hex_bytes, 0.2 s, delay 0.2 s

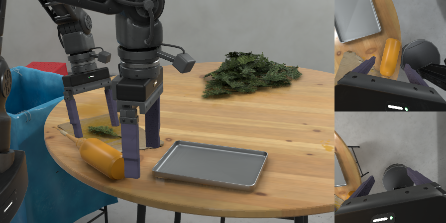R -48 409 862, 0 100 0, -25 0 -97, 110. L -187 541 1306, 17 96 -21, -77 0 -63, 98. Camera 1402, -1 36 93, 100 2 0

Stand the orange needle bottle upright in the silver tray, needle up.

8008008008008008000007EA7FD9907F893A7FC1B3
